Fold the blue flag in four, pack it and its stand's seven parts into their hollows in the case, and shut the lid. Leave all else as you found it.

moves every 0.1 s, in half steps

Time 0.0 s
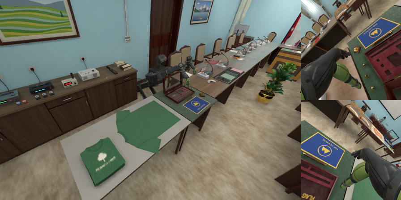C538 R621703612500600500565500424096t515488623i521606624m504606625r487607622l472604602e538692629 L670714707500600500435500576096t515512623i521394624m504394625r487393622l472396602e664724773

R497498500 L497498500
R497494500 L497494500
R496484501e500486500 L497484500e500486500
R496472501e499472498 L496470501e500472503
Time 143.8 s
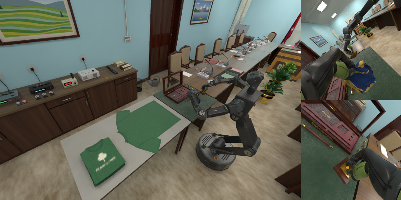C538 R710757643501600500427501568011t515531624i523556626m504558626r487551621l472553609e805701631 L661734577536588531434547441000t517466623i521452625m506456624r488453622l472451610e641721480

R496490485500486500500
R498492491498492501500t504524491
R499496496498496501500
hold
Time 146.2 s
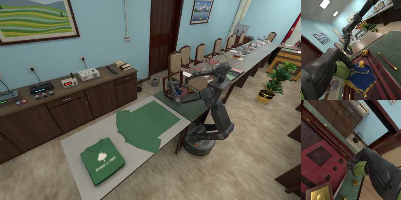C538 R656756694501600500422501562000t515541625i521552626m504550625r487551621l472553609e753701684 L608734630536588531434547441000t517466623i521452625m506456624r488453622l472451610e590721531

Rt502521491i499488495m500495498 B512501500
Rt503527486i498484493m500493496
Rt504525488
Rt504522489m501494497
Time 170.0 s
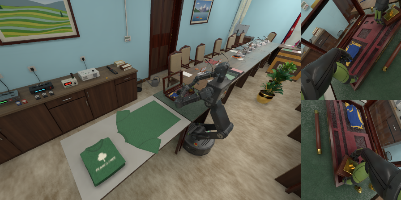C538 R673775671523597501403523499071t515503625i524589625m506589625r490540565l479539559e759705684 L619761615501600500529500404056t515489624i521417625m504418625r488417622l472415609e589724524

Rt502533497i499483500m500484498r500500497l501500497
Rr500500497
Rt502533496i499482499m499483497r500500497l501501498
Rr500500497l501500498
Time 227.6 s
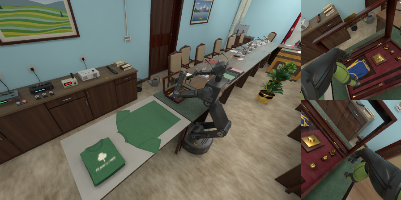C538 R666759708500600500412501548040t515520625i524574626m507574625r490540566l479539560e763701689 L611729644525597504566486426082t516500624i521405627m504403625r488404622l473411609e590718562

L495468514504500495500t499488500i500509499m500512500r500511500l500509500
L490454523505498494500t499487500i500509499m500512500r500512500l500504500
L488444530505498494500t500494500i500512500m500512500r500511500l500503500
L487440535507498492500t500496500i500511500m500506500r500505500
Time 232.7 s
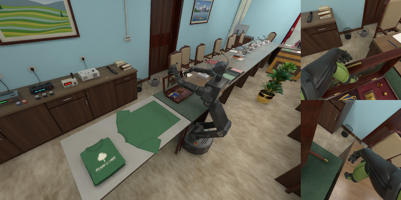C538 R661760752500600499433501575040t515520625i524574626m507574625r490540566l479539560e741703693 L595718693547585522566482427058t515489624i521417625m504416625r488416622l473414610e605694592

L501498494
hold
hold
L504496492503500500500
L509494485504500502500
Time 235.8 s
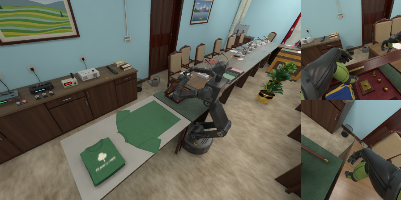C538 R661760752500600499433501575031t515524625i524570626m507570626r490540566l479539560e741703693 L624723661524582552565526429059t515490624i521417625m504416625r488416622l472414609e589719558

Rt500501500i500499500m500498500r499500500l500500501 L517514477508502507500
Rm500499500l500500501 L521518471509502508500e501520479
L524522469510500507500e503524478
R495496494 L525524470510500507500e509530478
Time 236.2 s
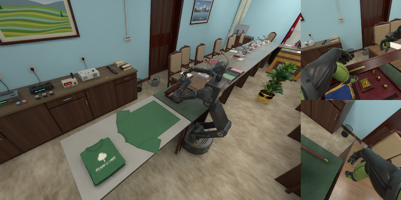C538 R661760752500600499433501575029t515525625i524569626m507569625r489540566l479539560e741704693 L628727656520580557563534430058t515490624i521417625m504416625r488416622l472414609e590724553

R486498488r501500500 L525526470510500510500e511532479
R475500477 L525530470510500510500t500499500e513534477
R466500468 L525532473509500508500e515536476
R455500464l500500499 L523532475509500508500e516536478
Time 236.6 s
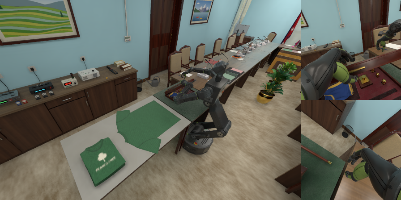C538 R656760748500600499434501575029t515525625i524569626m507569625r490540566l479539560e739704693 L633734650514576563560544433058t515490624i521417625m504416625r488416622l472414609e592732548

R448502459 L523534475510500510500e517536477
R446504456 L522534476510500510500e519536473
R445504454 L519532478510500510500e521532471
R447506455 L515532481509500508500e519528475
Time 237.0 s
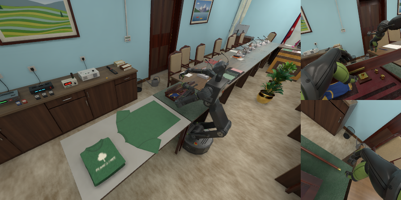C538 R644761740500600499434501575029t515525625i524569626m507569625r490540566l478539559e731705693 L638741646509572569556553437059t515490624i521417625m504416625r488416622l472414609e597739542

R447506455 L515530483508500507500e517524479
R447506455 L510520490505500504500
R448506452 L505510494502500503500t501498500
R448510452
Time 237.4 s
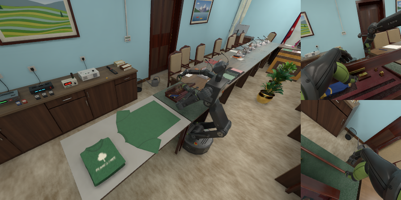C538 R632763730500600499434501575029t515525625i524569626m507569625r490540566l478539559e722706692 L640746643506570572554558439059t515490624i521417625m504416625r488416622l472414609e599743539

R449510453
R453512455 L499498498
R454514457
R453516455 Lt501497500
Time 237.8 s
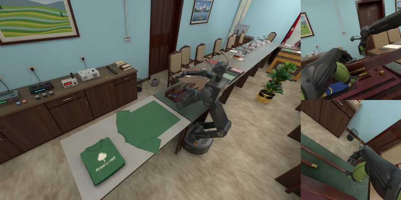C538 R621767720500600499434501575029t515525625i524569626m507569625r490540566l478539559e713708689 L640747643506570572554558439059t515491624i521417625m504416625r488416622l472414609e599744538

R454520457
R461532462
R470544470 Lt500497500
R484550482
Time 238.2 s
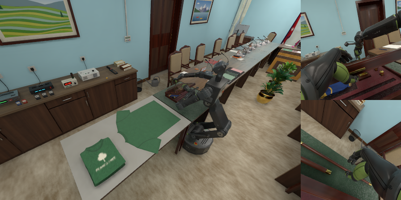C538 R612774712501600499433501575029t515525625i524569626m507569625r490540566l478539559e704712685 L640747643506570572554558439059t516491624i521417625m504416625r488416622l472414609e599744538

R494548492
R499536496501500502500 Lt500496500
R499518498
R500506500 Lt499496500
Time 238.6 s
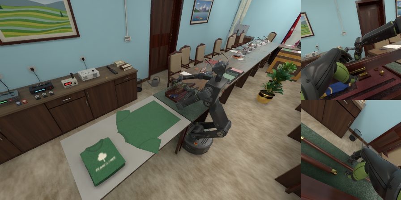C538 R611782712500600500434500575029t515525625i524569626m507569625r490540566l478539559e702716683 L640747643506570572554558439059t515490624i521417625m504416625r488416622l472414609e599744538

hold
hold
hold
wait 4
R500498497504502502500t500506500i500494500m500495500
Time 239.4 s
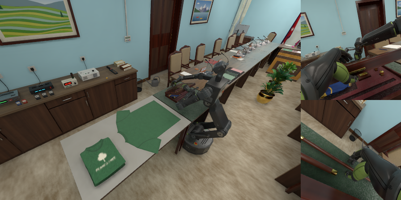C538 R611783712500600500434500575029t515525625i524568626m507569625r490540566l478539559e702716683 L640747643506570572554558439059t515490624i521417625m504416625r488416622l472414609e599744538

R500498497506502505500
R500500497t500506500i500494500m500495500
Rt500506500i500494500m500495500
Rt500505500i500494500m500495500 Lt500496500
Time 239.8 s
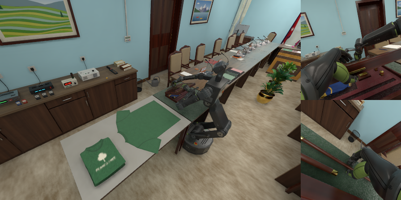C538 R611783711498600503434496575013t515533625i524560626m507562625r490540566l478539559e703717683 L640747643506570572554558439059t515490624i521417625m504416625r488416622l472414609e599744538

Rt500506499i500494499m500495500
Rt500506499i500495499m500495500
Rt500501499i499499499m500495500
Rt500504499i499497499m500499499
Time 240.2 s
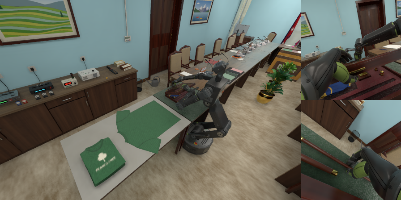C538 R611783712498600503434496575009t515534625i524558625m507557626r490540566l478539559e703717683 L640747643506570572554558439058t515490624i521417625m504416625r488416622l472414609e599744538

Rt501511496i498494498m499497497r500500498l500500499
Rt502518494i498492497m499494496r500500497l501500497
Rt502518494i498491497m499493497
Rr500500497l501501497
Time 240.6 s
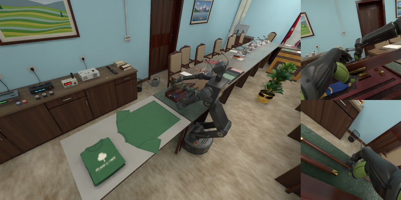C538 R611783711498600503434496575005t515537624i523557625m506557624r491540563l479539557e703717683 L640747643506570572554558439058t515490624i521417625m504416625r488416622l472414609e599744538

Rt501510497i499494498m500497499r500500497
R500498500t501506499i500496499m500499500l500500498 Lt500497500
R501496502r499501498l500501499
R501490502
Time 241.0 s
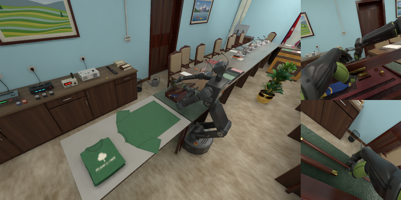C538 R611782712498600503434497575006t515536625i524556626m506557625r490541560l479540554e703716683 L640747643506570572554558439058t515490624i521417625m504416625r488416622l472414609e599744538

R500482500t500507498r500501500
R500480500t500507498i499495499m500497499l500499501
R502484499
Rt501504498i499497499m500497499
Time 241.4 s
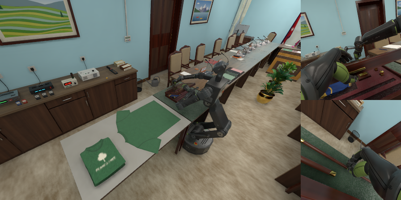C538 R611779712498600503434496575000t515543623i523552625m506554624r490541560l479540555e703715684 L640747643506570572554558439058t515490624i521417625m504416625r488416622l472414609e599744538

Rt500500501i500498500m500498501r500499506l500499505
Rm500498502
Rm500497501
Rt500503499i500498499m500498499r500500501 Lt500498500
Rt500501499i500501500l501500500
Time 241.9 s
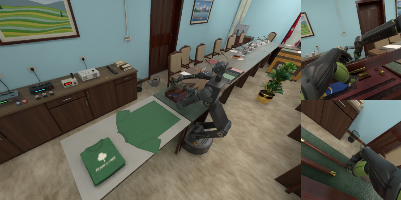C538 R611779712498600503434497575000t515542624i524551625m506551625r490540566l478539560e703715684 L640747643506570572554558439058t515490624i521417625m504416625r488416622l472414609e599744538

Rt500490502i501514503m499494492
Rt500475504i499531504m499487475
Rt499461502i493544500m500490460
Rt501462498i493535496m501499464
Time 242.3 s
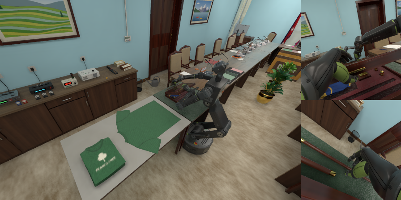C538 R611779712498600503434497575029t515517628i522584629m505538597r491540566l479539560e703715684 L640747643506570572554558439058t515490624i521417625m504416625r488416622l472414609e599744538

Rt501470495i495522495
Ri496510497
Rm500502496
hold
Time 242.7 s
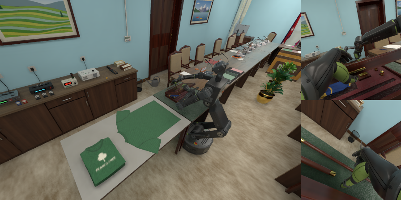C538 R611779712498600503434496575071t516488623i515605624m506543576r491540566l479539560e703715684 L640747643506570572554558439058t515490624i521417625m504416625r488416622l472414609e599744538

R500498500499500498500t500515501i500489501
R500500500495498496500t500517500i500488502
R500500500495498496500t499514496i500488499
Rt500510491i500488490
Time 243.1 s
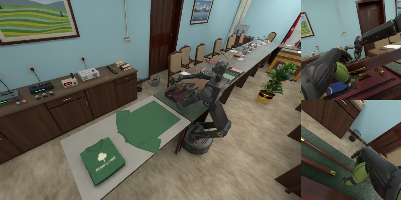C538 R611780712500600500433500575049t515504623i515592625m506544575r491540566l479539560e702715683 L640747643506570572554558439058t515490624i521417625m504416625r488416622l472414609e599744538

R500496497t500511484i500488484
Rt501511487i501490485 Lt500498501
Rt501512492i502490492
Rt501510497i502490497
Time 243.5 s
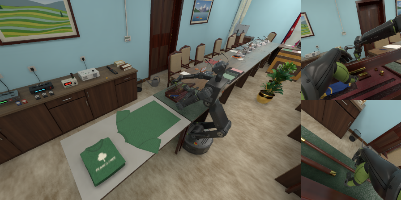C538 R611779712500600500433500575026t516519607i516576608m506544575r491540566l479539560e702714683 L640747643506570572554558439059t515491625i521417625m504416625r488416622l472414609e599744538

Rt500505499i500495499 Lt500497500
Rt500501500i500495500
Rt500501500i500498500
Rt500504498i501491497m500500498r499500498l500500498 Lt500497499
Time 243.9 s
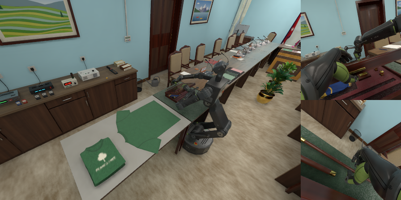C538 R611779712500600500433500575017t517524607i517568608m506544574r491540566l479539560e702714683 L640747643506570572554558439059t515490625i521417625m504416625r488416622l472414609e599743538

Rt500503500i500498500m501500500r499500500l499500500
Rt500502500i500497500l500501500
R502500499t501510497i501492497m500500498r500500498l500501499 Lt500497500
R502502499t500501500i500498500m499500500r501500500l501500500
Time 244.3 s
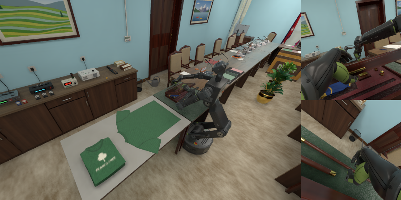C538 R611780712500600500433500575008t517530605i518562606m507543573r490540565l479540559e702715683 L640747643506570572554558439059t515490624i521417625m504416625r488416622l472414609e599744538

R503506500t500498501i499504502r500500501
R502512499m500500502
R502516499
R502516499500502500500
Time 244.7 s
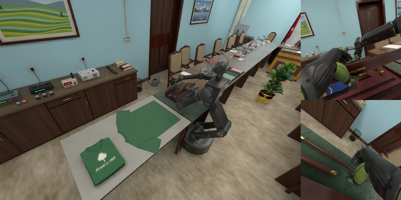C538 R611782712500600500433500575012t517528606i517566608m506543574r490540566l479539559e702716683 L640747643506570572554558439058t515490624i521417625m504416625r488416622l472414609e599744538

R502514499
R502508499
R502502499
hold
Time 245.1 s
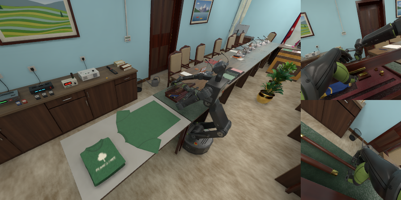C538 R611785712500600500434500575012t517528606i517566608m506543574r490540566l479539559e701717682 L640747643506570572554558439058t515490624i521417625m504416625r488416622l472414609e599744538

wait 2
R502500499
R500502500
R500506500 Lt500498500
R499510498
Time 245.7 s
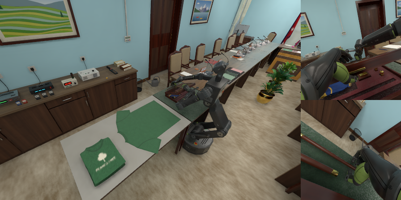C538 R611786712500600500434500575012t517528606i517566608m506543574r490540566l479539559e701717681 L640747643506570572554558439058t515490624i521417625m504416625r488416622l472414609e599744538

R499510498
R499504498
R500500500
hold
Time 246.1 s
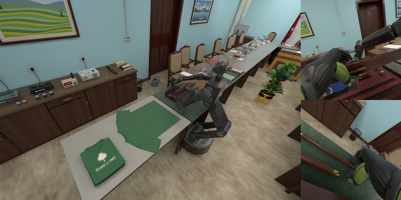C538 R610788712500600500434500575012t517528606i517566608m506543574r490540566l479539559e700718681 L640747643506570572554558439058t515490624i521417625m504416625r488416622l472414609e599744538

hold
R502502499
R502504499
hold
hold
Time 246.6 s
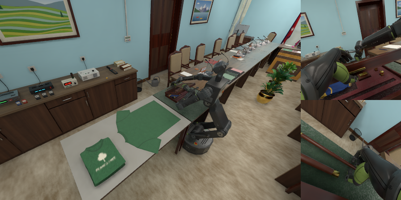C538 R610788713500600500434500575012t517528606i517566607m506543574r490540566l479539559e699718680 L640747643506570572554558439058t515490624i521417625m504416625r488416622l472414609e599744538

Rt500505500i500496500
Lt500498501
Ri501496500
R503502498i501496501
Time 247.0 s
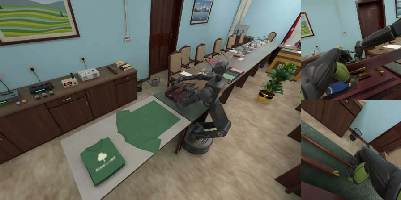C538 R610788712500600500434500575005t517532606i518562607m506543574r490540566l479539559e699719680 L640747643506570572554558439059t515490625i521417625m504416625r488416622l472414609e599744538

Ri500496501
Rt501502501i500496501 Lt500497500
Rt500503500i500496500
Rt501499500i500500501 Lt500497499
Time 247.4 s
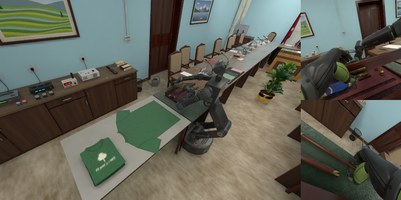C538 R610788712500600500434500575002t517534607i518558608m506543574r490540566l479539559e699718680 L640747643506570572554558439059t515490625i521417625m504416625r488416622l472414609e599743538

Rt500501499i500498499m500500499r500500499l500500499
Rt501503498i501497498m500500497r500500497l500500497
hold
Rm500500497r500500497l501500497
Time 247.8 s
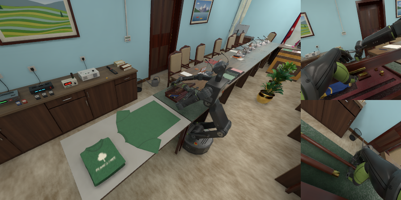C538 R610788713500600500434500575002t518534606i519558607m506543572r490540563l479539557e699719680 L640747643506570572554558439058t515490624i521417625m504416625r488416622l472414609e599744538

Rt500503499m500500497r500500497
Ri500497500m500500497l501501498
Rm500500497r500500497l500501498
hold
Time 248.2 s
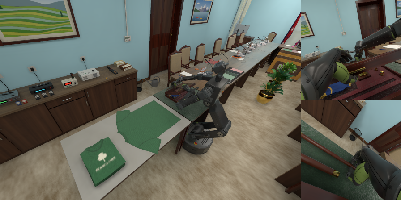C538 R610788713500600500434500575001t518534606i519557607m506544568r490540560l479540554e699719680 L640747643506570572554558439058t515490624i521417625m504416625r488416622l472414609e599744538

R503500498m500500497r500501498l500501498
R503498498
R503492498
R503486498t500504499i500496499m500501499r500501499
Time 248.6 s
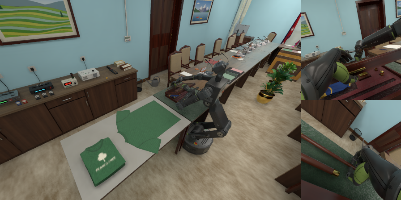C538 R610787712500600500434500575001t517534606i518557608m506544565r490541558l479541552e700718681 L640747643506570572554558439058t515490624i521417625m504416625r488416622l472414609e599744538

R502480499
R500480497500498500500
R500484497
hold
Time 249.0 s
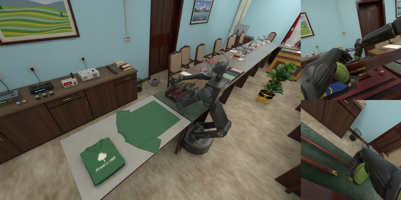C538 R610784712500600500434500575002t517534606i518557608m506544565r490541558l479541552e701717682 L640747643506570572554558439058t515490624i521417625m504416625r488416622l472414609e599744538

Ri501495497r500501499
hold
hold
R503488500 Lt500498501
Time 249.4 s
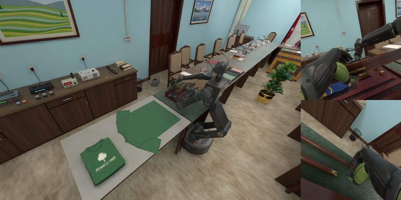C538 R610784712500600500433500575001t517534607i518557608m506544565r490542557l479541552e701717682 L640747643506570572554558439058t515490624i521417625m504416625r488416622l472414609e599744538

R505480504
R515466509
R525458516
R536462528 Lt501497500
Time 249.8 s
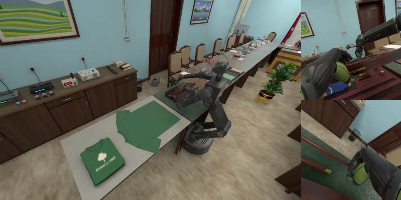C538 R614777715500600500433500575001t517534607i519557608m506544565r490542557l479541552e704713685 L640747643506570572554558439059t515490625i521417625m504416625r488416622l472414609e599744538

R548472536500502500500
R556482543 Lt501497499
R555488546500502500500
R557492545500504500500
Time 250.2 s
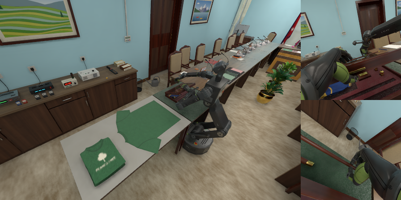C538 R626774725500600500435500576001t517534607i519557608m506544565r490542557l479541552e714711689 L640747643506570572554558439058t515490624i521417625m504416625r488416622l472414609e599743538

R559492543500506500500
R560494542
R561496544499504498500 Lt500497500
R560494542500506500500
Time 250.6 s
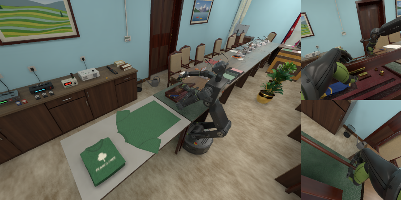C538 R639773735500600500438500578001t517534607i519557608m506544565r490542557l479541552e724709691 L640747643506570572554558439058t515490624i521417625m504416625r488416622l472414609e599743538

R562494541500506500500
R562494535500506500500
R566496530500508500500
R570496525500508500500
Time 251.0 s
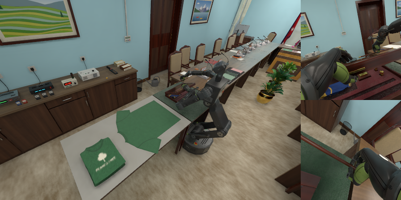C538 R653773743500600500442500581001t517534607i519557608m506544565r490542557l479541552e735708692 L640747643506570572554558439058t515490624i521417625m504416625r488416622l472414609e599743538

R571496521500508500500
R570496519500508500500 Lt501498501
R571498516500508500500
R573498512500510500500
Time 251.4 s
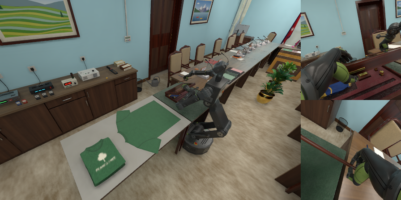C538 R669773747500600500447500585001t517534607i519557608m506544565r490542557l479541552e747707692 L640747643506570572554558439059t515490625i521417625m504416625r488416622l472414609e599743538

R570498509500510500500
R562498508500508500500 Lt501497500
R552496505502508499500
R538496501
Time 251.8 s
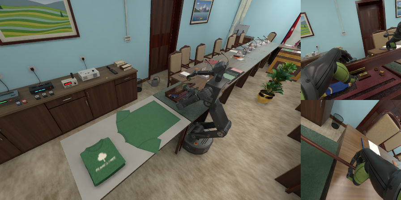C538 R682773749500600501453499588001t517534607i519557608m506544565r490542557l479541552e757705690 L640747643506570571554558439059t515490625i521417625m504416625r488416622l472414609e599743538

R522496499499502498500
R509498498
R502496499500502500500 Lt501497499
hold
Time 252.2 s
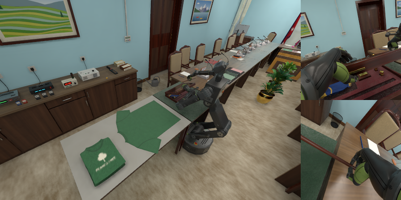C538 R684773749500600500454500589001t517534607i519557608m506544565r490542557l479541552e759705689 L640747643506570571554558439058t515490624i521417625m504416625r488416622l472414609e599743538

R500496497
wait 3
R499498496
Lt501498501
hold
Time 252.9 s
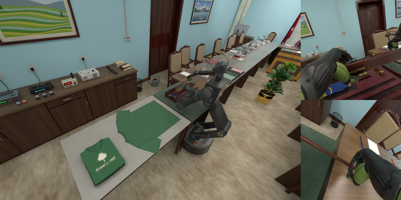C538 R684773749500600500454500589001t517534607i519557608m506544565r490542557l479541552e759705689 L640747643506570572554558439059t515490625i521417625m504416625r488416622l472414609e599743538

hold
Lt501498500
R503496498 L499494498
R512494499 L498490501499500498500
R526492498 L494482505496500495500
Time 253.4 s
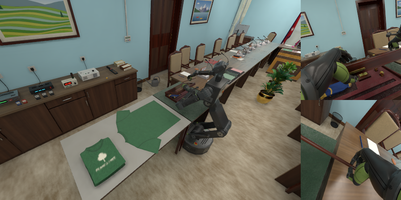C538 R685773749500600500454500589001t517534607i519557608m506544565r490542557l479541552e760704689 L639746644506570571555557439059t515490624i521417625m504416625r488416622l472414609e599743539

R543492497 L489470511494500492500
R555490490 L484462515493500490500t501497500
R558490473 L479458519490500490500
R557490459500498500500 L474456522489500489500e474454535
